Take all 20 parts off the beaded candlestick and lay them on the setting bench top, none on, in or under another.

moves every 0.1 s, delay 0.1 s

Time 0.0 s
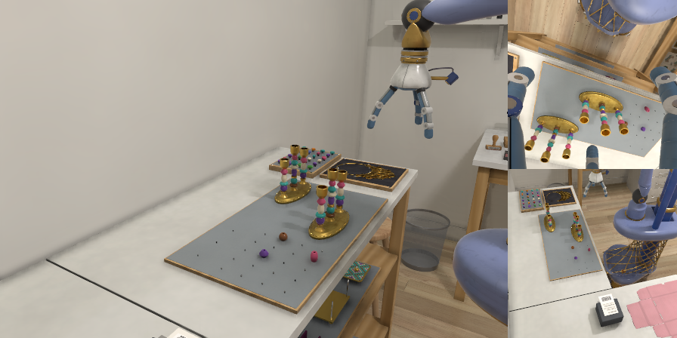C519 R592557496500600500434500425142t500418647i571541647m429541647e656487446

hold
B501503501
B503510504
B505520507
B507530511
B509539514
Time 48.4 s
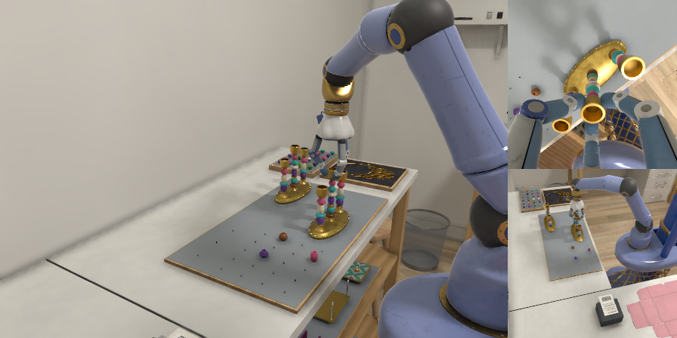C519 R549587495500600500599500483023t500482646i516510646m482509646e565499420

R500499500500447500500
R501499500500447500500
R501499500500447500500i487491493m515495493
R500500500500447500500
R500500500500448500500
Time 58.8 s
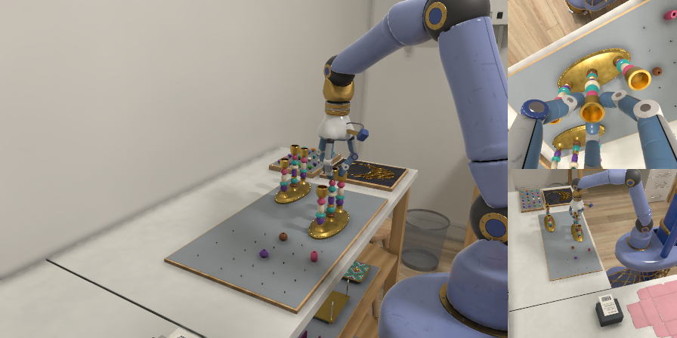C519 R549587495500600500401500486023t500481647i517509646m483510647e581495426

R500499501500448500500
R500500500500448500500t500512494m513491493
R500500500500447500500
R500500500500451500500
R500500500500462500500
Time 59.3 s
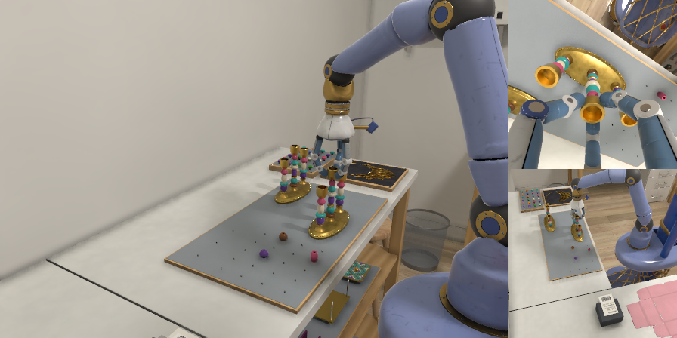C519 R549587495500600500456500410022t500481646i517509646m483510647e584495428

R500499500501472500500
R500497500501480500500
R500497500500487500500
R500498500t500510496i488494494m511491494
R500499500500499500500t500508497i490495496m509492496
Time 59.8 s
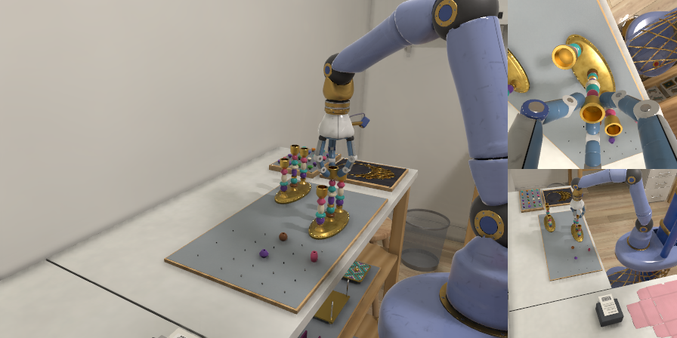C519 R549586495500600500497500400022t500481646i517509646m483510647e585494428

hold
Rm510492495
R500499500
R500496500
R500492500
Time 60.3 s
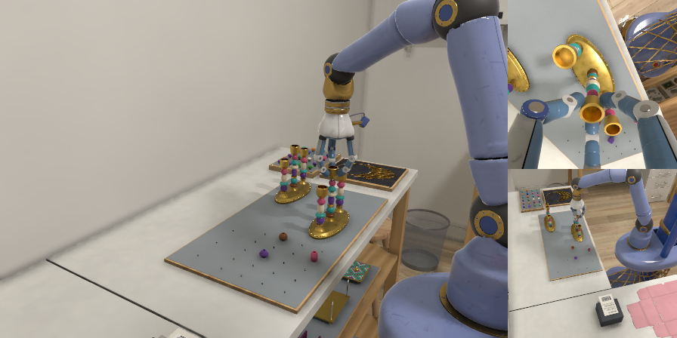C519 R549585495500600500497500400023t500481647i516509647m482510647e585494428

R500490500
R498489499
R493488496
R487489494
R480491491500503500500
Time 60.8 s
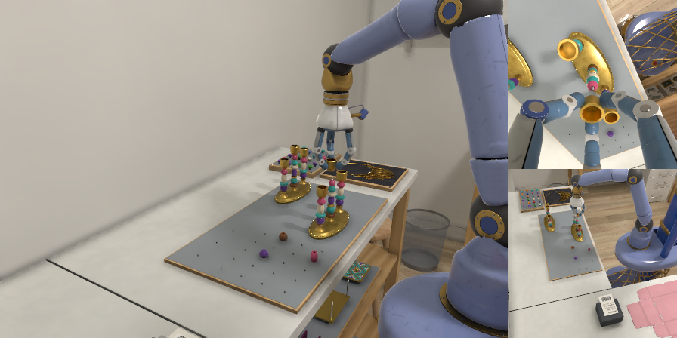C519 R547580494500600500497500400023t500481647i516509647m482510647e586494427

R473493488500506500500
R467496484500509500500
R463498482499512500500
R460500481499514500500t500510496i490494495m512492494e482504497
R459502480500516501500t500511495i489493494m514492493
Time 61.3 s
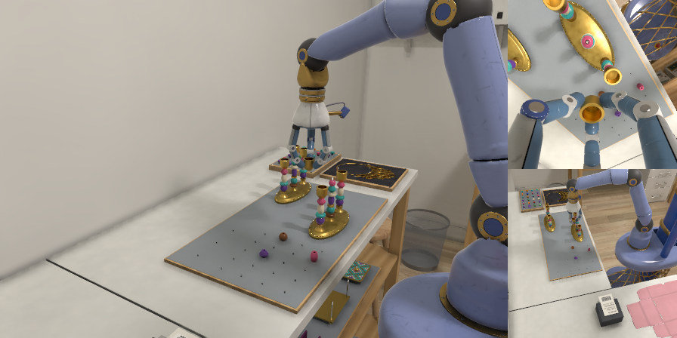C519 R530577486500600500481500402023t500481647i516509647m482510647e581494425

R459502479500517501500t500512495i488492493m515491492
R462503480500517500500
R464504482500517500500
R465505482500518501500
R467505483500518501500
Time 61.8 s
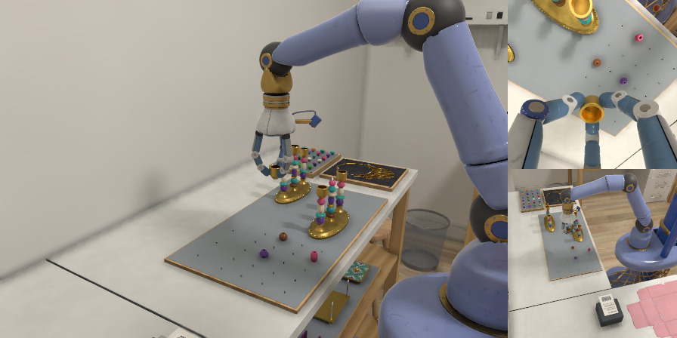C519 R510579475500600500451500413022t500481647i516509646m483510647e571497424

R468506484500517501500
R468507485500517500500
R469507485500517500500
R469508485500517501500
R469508485500517501500
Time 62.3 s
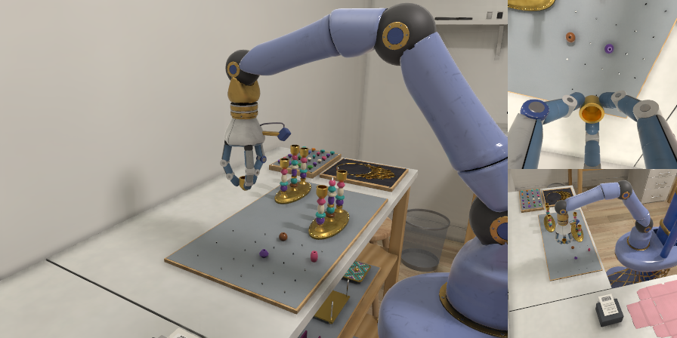C519 R492583466501600500426501433022t500481647i516509646m483510647e560503424

R469509485500517501500
R469510485500517501500
R468511485500517500500
R467513484500517500500
R467515483500516501500
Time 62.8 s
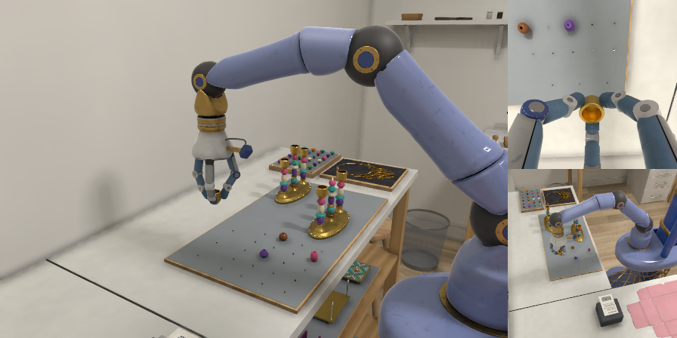C519 R475588458501600500408501460022t500481647i516509646m483510647e548511422

R466516483500516501500
R465520483500517501500
R464524484500516501500
R467526485500514501500
R472527487500512501500
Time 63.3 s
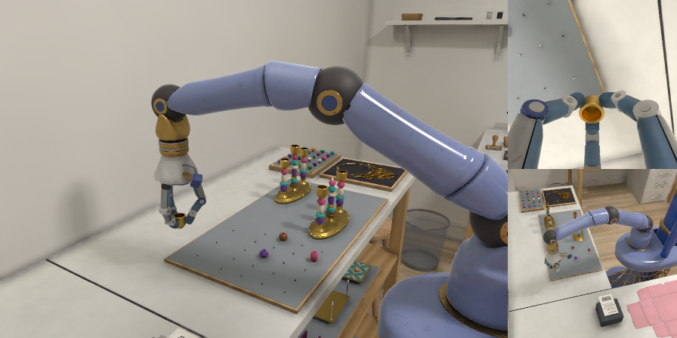C519 R457599449501600500401501490022t500481647i516509646m483510647e534526420

R479527491500509501500
R486526494500506501500
R492523497
R496519498
R499515499t499511495i490494495m512490493
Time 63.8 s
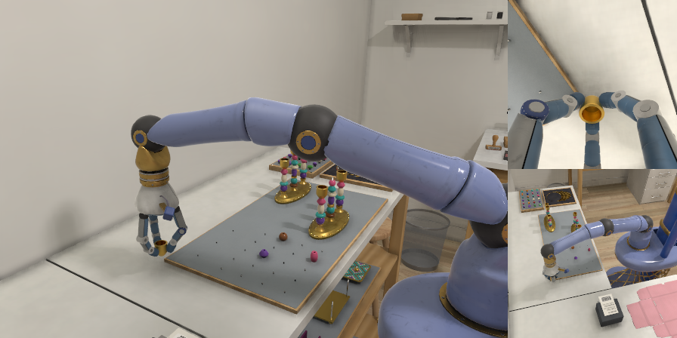C519 R448613445500600500400500502022t500481647i516509646m483510647e525542419

R500512500t499509496i493496496m510492494
R500509500
R500506500
Ri492495497
R500500500
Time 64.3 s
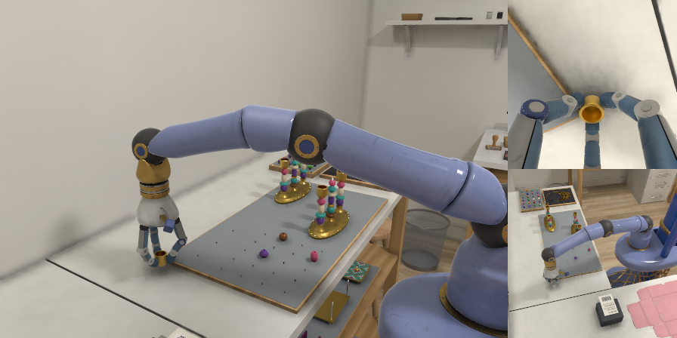C519 R448619444500600500400500502023t500481647i516509646m483510647e525544419

hold
hold
R501500500
R501501500
R500503500
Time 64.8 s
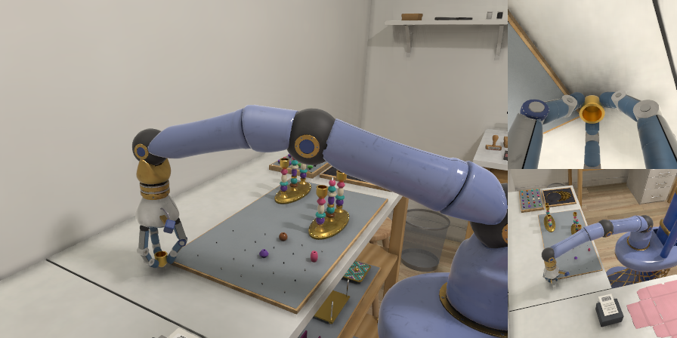C519 R448619444500600500400500502023t500481647i516509647m483510647e525544419

R500504500
R500504500
R500503500
R500503500
R500502500
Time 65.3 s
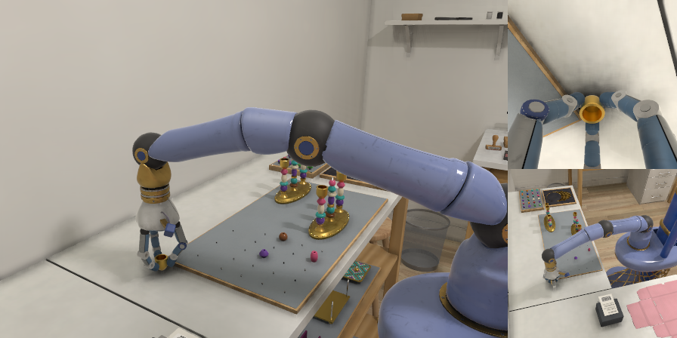C519 R448621444500600500400500502023t500481647i516509647m483510647e524544419

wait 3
R500501500
R501502500
hold
R500502500t499511496i490494495m512491494
Rt499512495i488493494m513490493
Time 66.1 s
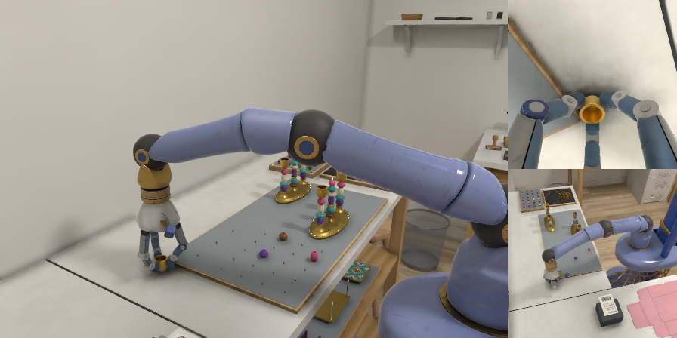C519 R448621444500600500400500502023t500481646i516509647m483510646e524544419

Rt499512495m514489493
Rt499512495i488493494
Rt499509496i491495495m511492495
Rt500503499i497498499m504497499
Rt500499500i501500500m499500500
Rt500499500i501501500m499501500
Rt500498500i502501500m498501500
Rt500498500i502501500
Rt500495500i504502500m496502500
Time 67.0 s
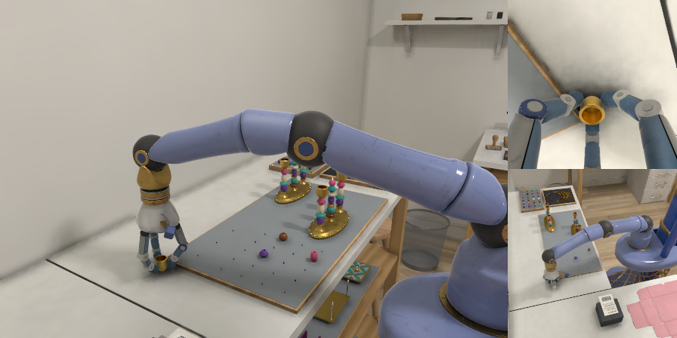C519 R448622444500600500400500502027t500478647i518510646m481511647e524545419

Rt500496500
Ri503502500m498501499
hold
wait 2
R501496500
R501492500
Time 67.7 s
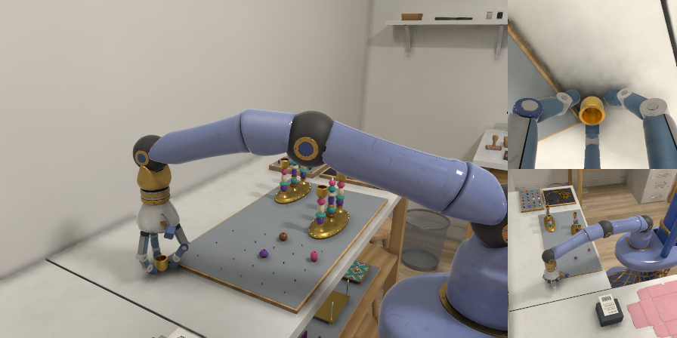C519 R448622444500600500400500502035t500474647i522512647m478513646e524545419

R500486501
R500482501
R502478501
R505476502
R511473505
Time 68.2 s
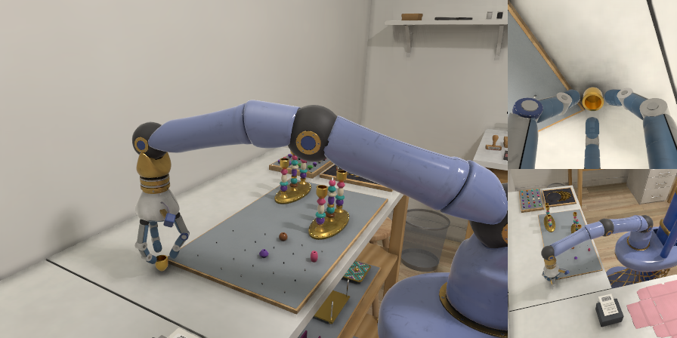C519 R448614445500600500400500502036t500474647i522512647m478513646e525542419

R519472509500498500500
R527472513500496500500
R534473516500495499500t500501499
R539475519500495499500i499500500m501500500
R542478520500494499500t500501500
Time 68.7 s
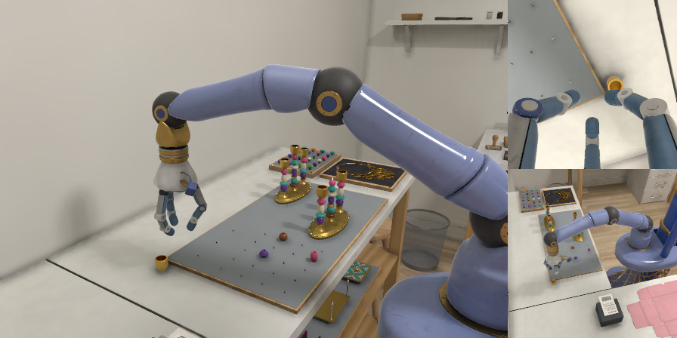C519 R460600450499600500400499497035t500474647i522513647m478513646e535525420

R544480520500493499500t500503499i496498498m503498499
R544482521500492499500t500501500i499499500m501499500e529473500
R544484522500492499500t500502499i497498499m502499499
R544486522500492499500t500504499i494496498m506497498
R545488522500492499500t500500501i499500500m501500500
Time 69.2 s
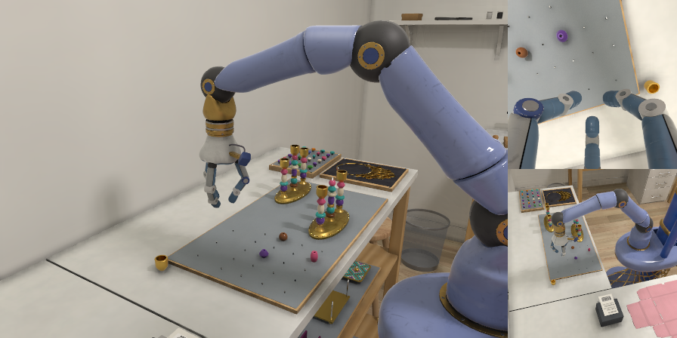C519 R483589462499600500401499484031t500477646i520511646m480512646e551508421

R545489523500492499500t500503499i496498499m504497499
R545489523500492499500t500498501i503502502m497501502
R545489523500492499500
R546491523500492499500
R547493523500492499500
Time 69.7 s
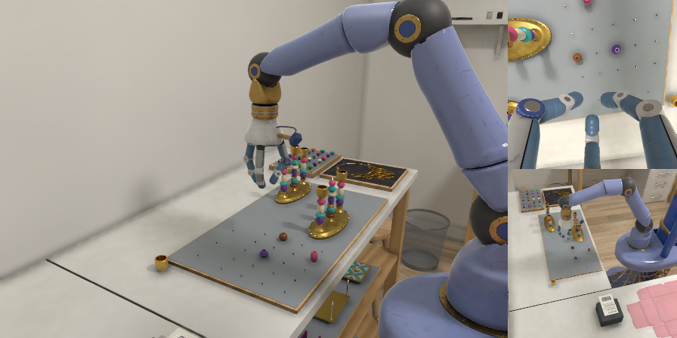C519 R507583474499600501405499469027t500478646i518511646m481510646e566499422

R546494522500493499500
R545495522500493499500
R544498521500494500500
R542500520500495500500
R537502518500496499500
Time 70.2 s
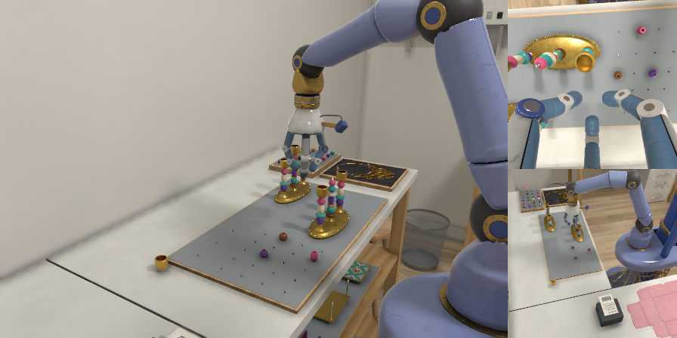C519 R532581487499600500410499457030t500477646i519511647m480511647e578495423

R532504516500497499500
R525507513
R520509510
R512513506
R505516502
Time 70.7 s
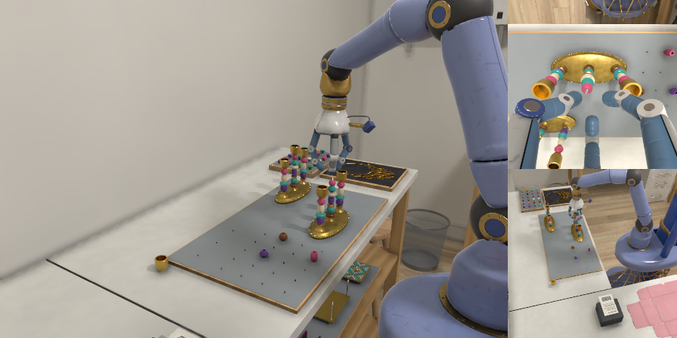C519 R547584495499600500412500453030t500477646i519511647m480511647e582494426

R501518500
R500517500
R500513500
R500508500
R500504499
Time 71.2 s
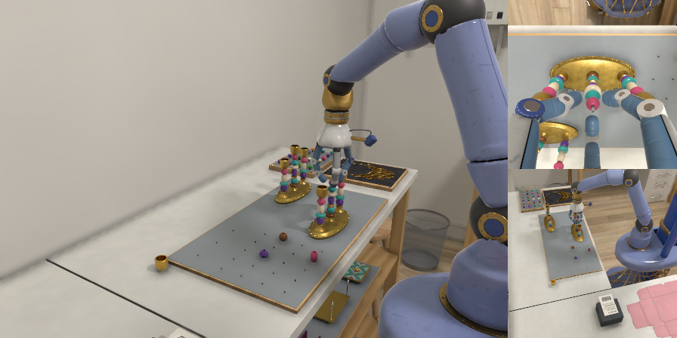C519 R549592496500600500412500453030t500477646i519511647m480511647e580496428

hold
hold
hold
Rt500505500i496497500m504498500
hold
Rt500505500i495497500m505498500
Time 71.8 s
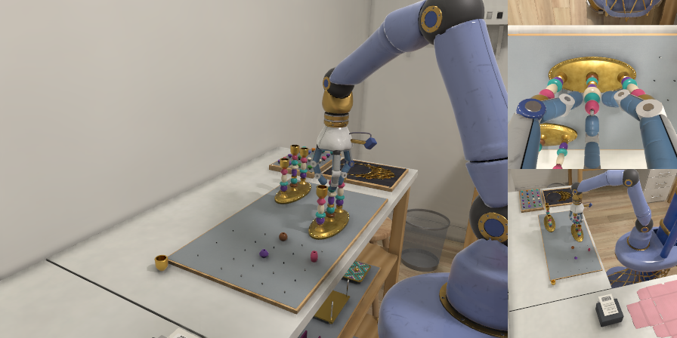C519 R549594495500600500412500453026t500480647i518510647m482510647e580496429

Rt500505500i495498500m505498500
Rt500505500i495498500m505497500
Rt500505500i495497500m505497500
Rt500501500i499499500m501499500
Rt500503498i495497497m505497497
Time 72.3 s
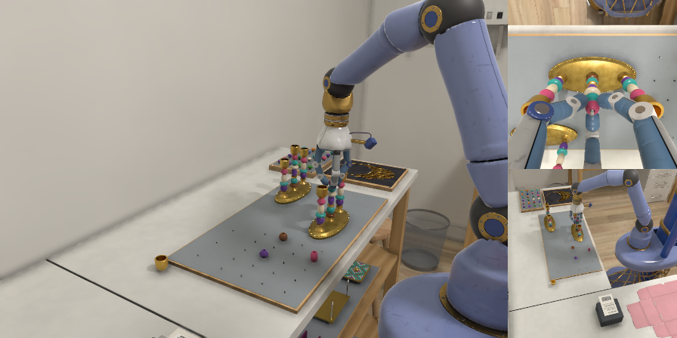C519 R549593495500600500412500453015t500485647i513508648m487508648e580496429

Rt500507496i490494494m509495494
Rt500508496i489494494m510494494
hold
hold
R501496500m508495496
R501491500
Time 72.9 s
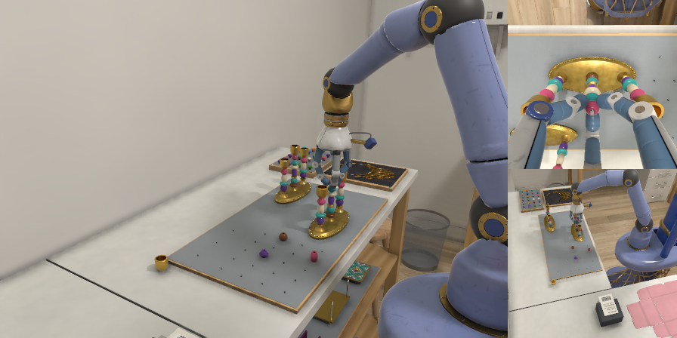C519 R549594495500600500412500453013t500486646i512507647m488507646e580496429

R500485500
R499482500
R498482499
R496483498
R489488493
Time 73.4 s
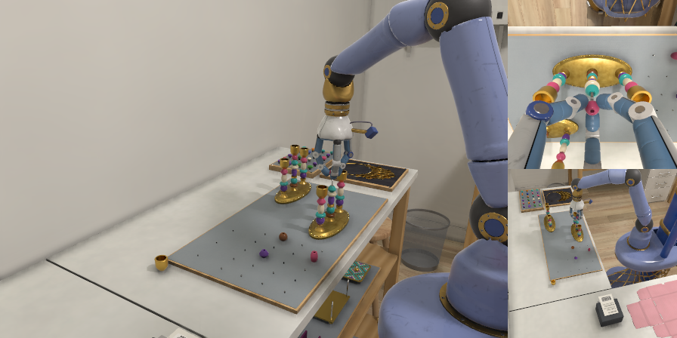C519 R548586495500600501412500453013t500486646i512507647m488507646e582495426

R481493488
R474496484
R469497482
R463499478
R458501475
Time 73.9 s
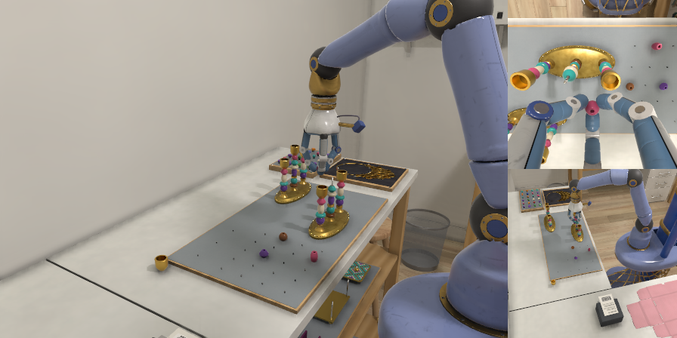C519 R538582488500600501412500453013t500486646i512507647m488507646e580494423

R456502473500499500500
R455502473
R454503473
R453505474
R453506473
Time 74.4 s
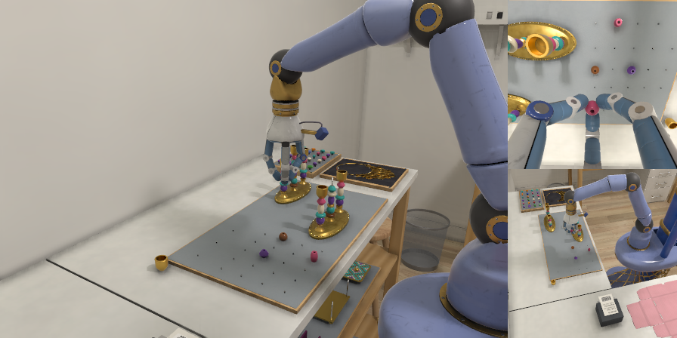C519 R514583474501600501412501452013t500486646i512507647m488507646e572496421

R454507473500499501500e474511496
R455509473
R455510472
R455511472
R456512473499499501500
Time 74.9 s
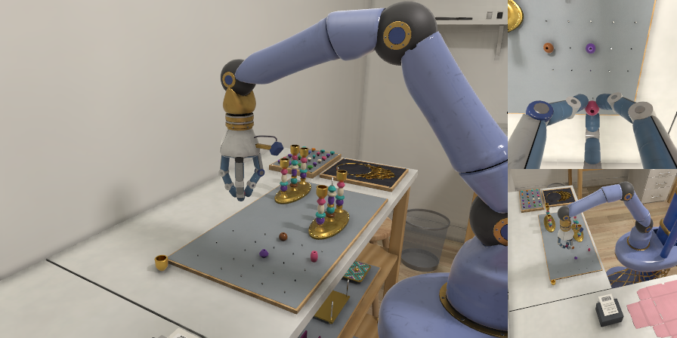C519 R489587459501600501413501451013t500486646i512507647m488507646e557503420

R456515473
R457517473
R457519474
R459522476
R463525479
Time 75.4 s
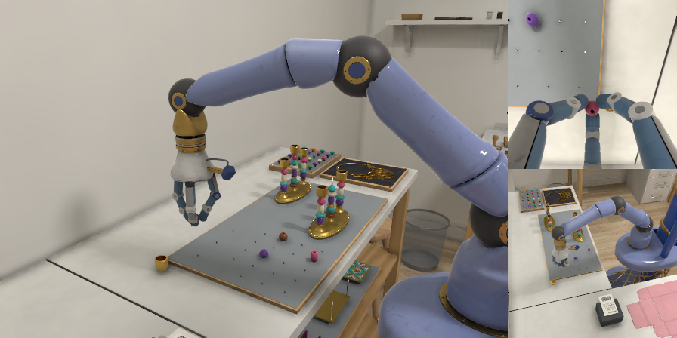C519 R466596444501600500413501451013t500486646i512507647m488507646e541516418

R469526482m508494496
R477527486
R484527490501499501500
R490523494
R495520498500500501500
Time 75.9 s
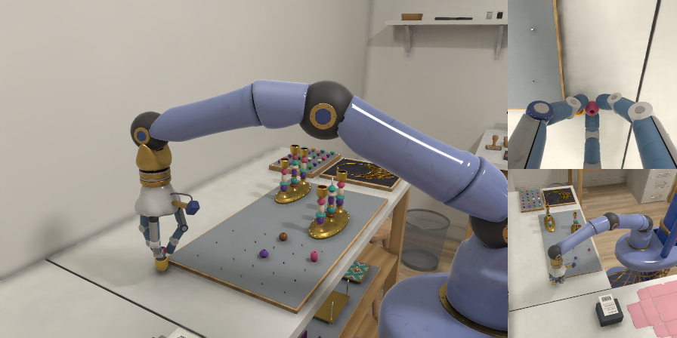C519 R451610434501600500413501450013t500486646i512507647m488507647e529533415

R498517500
R500515500
R500514500
R500514500
R501512501
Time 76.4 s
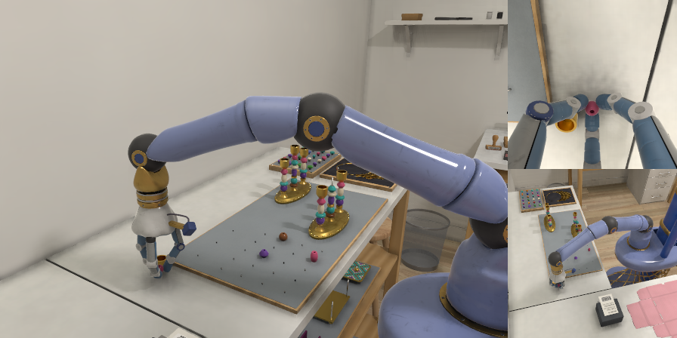C519 R450619433500600500413500450013t500486646i512507647m488507647e526537415

R501508501
R500504501
hold
R500500500
hold
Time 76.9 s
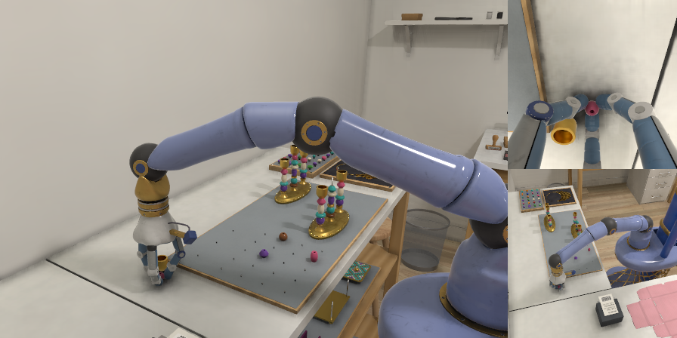C519 R450623434500600500413500450012t500486646i512507647m487507647e526538415

Rt500506497i493496496m506496496
Rt500502499i498499499m502499499
Rt500499500i501500500m499500500
Rt500499500i501501500m499501500
Rt500498500i502501500m499501500
Rt500498500i502501500m498501500
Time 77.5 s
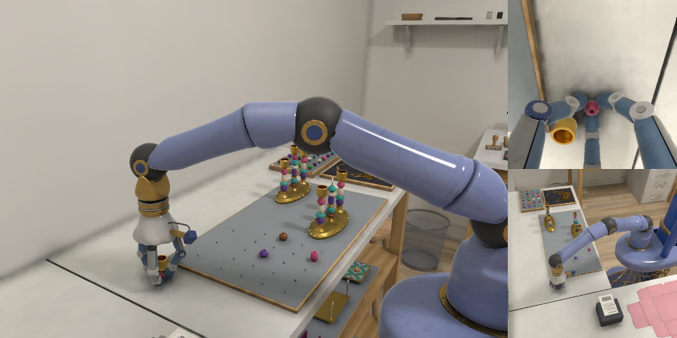C519 R450623434500600500413500450016t500484647i513508647m486508647e526538415

Rt500496500i504502500m497502500
Rt500498500i503502500
Ri502501500m498501500
hold
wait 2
R500496500
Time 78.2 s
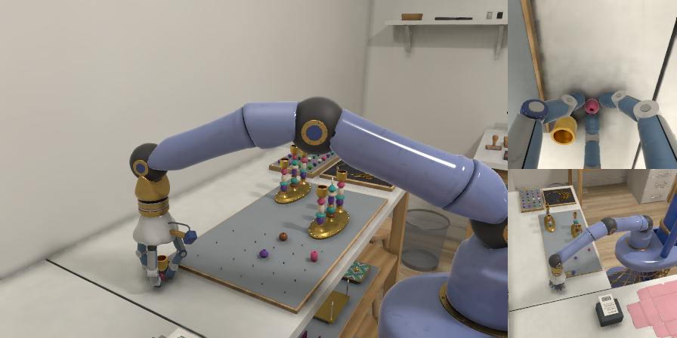C519 R450623434500600500413500450023t500481647i516509647m483510647e526538415

R500492500
R500486500i501501500
R500481500t500499500
R501477500
R503475501500501500500
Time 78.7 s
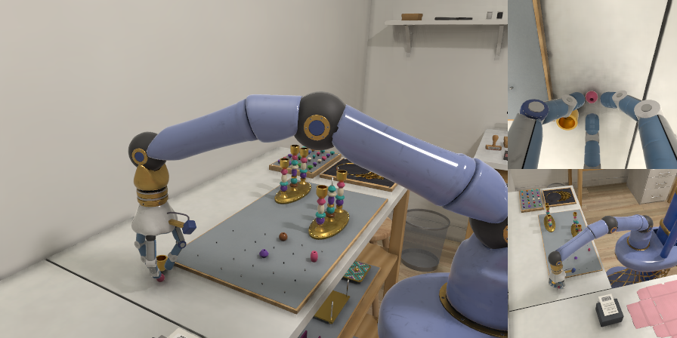C519 R450616434500600500413500450024t500480647i517510647m483510647e527536415

R508472504500506500500
R514468508500512499500t500499500i501500500m499501500
R523467512500524500500
R530469515500536500500t500498500i502501500m498501500
R533472516500543499500
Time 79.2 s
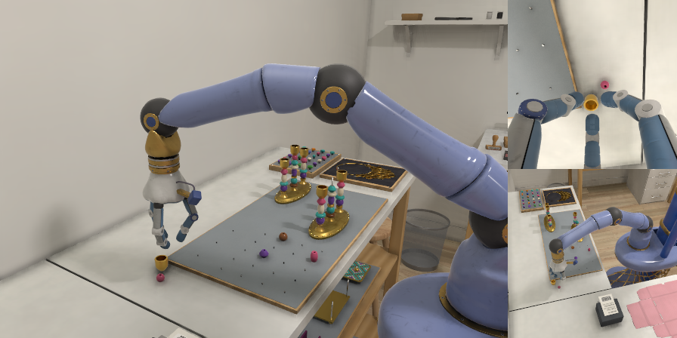C519 R457601438499600501403499475026t500479647i518510647m482510647e533525415

R532476517499546499500t500498500i502501500m498501500
R531480516500547500500e519477491
R532483515500546499500t500498500i502501500m498501500
R531485515500546499500
R529487516500547499500t500498500i502501500m498501500
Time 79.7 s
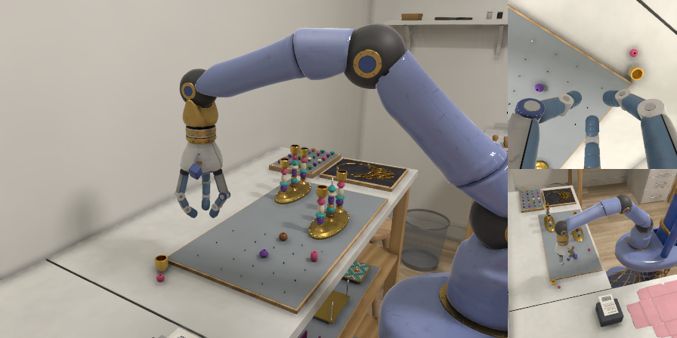C519 R475589447500600500418499557031t500476647i520512647m480511647e545510412

R529488515500547500500
R529489514500546500500t500498500i502501500m498501500
R529490514500546499500i501501500
R528491514500546499500i501501500m499501500
R528492514500546499500t500499500m499501500
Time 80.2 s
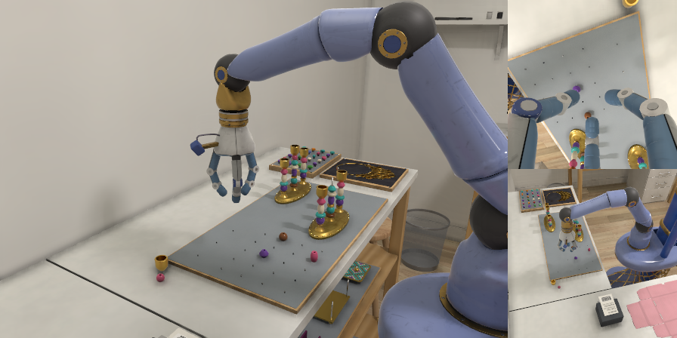C519 R490583455500600500491500600036t500474647i523513647m477513647e554503409

R529492515500546500500
R529493516500546500500
R530493515500546499500
R530494515500546499500e507495495
R531495516500546499500
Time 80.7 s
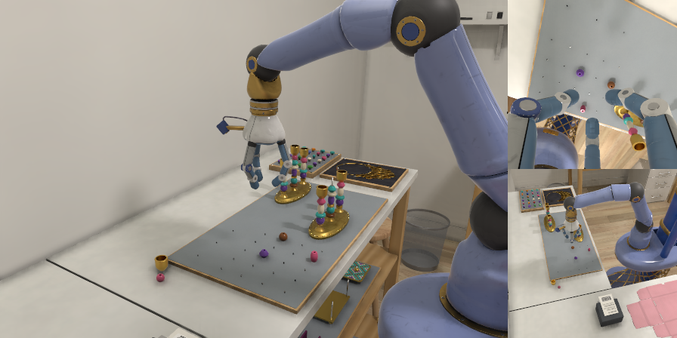C519 R506580463500600500570500571038t500473647i523513647m477513647e561498407

R532496516500546500500
R533496517500546500500
R536498518500546499500
R537500519500545499500
R537502519500540499500
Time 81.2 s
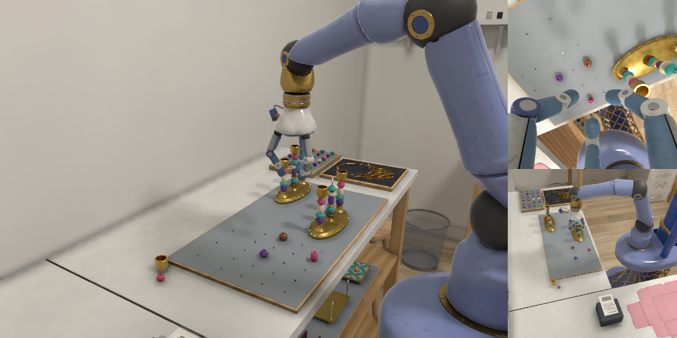C519 R524578473499600499600500492038t500473647i523513647m477513647e566495406

R535505518500534499500
R529510515500526499500
R522513511501517499500
R514517506501508500500
R506520503
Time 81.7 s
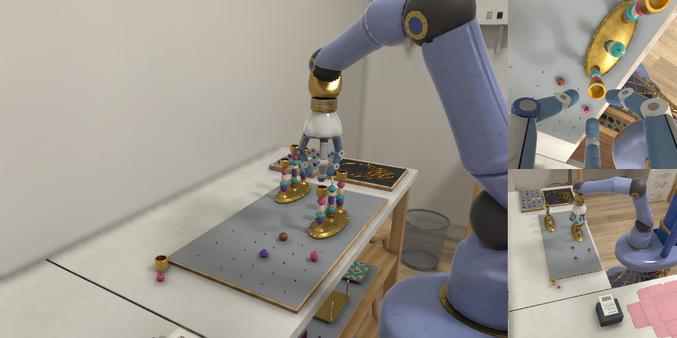C519 R539583481500600500584500445038t500473647i523513647m477513647e567495408

R502521501
R500519500500500499500
R500514499
R500509500
R500504500
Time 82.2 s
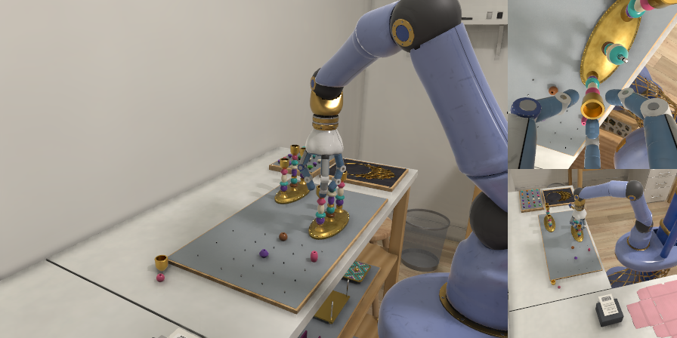C519 R540592481500600500583500445038t500473647i523513647m477513647e563497410

hold
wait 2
Rt500503500i497498500m503498500
Rt500505500i495497500m505497500
Rt500505500
Rt500505500i495497500m505497500
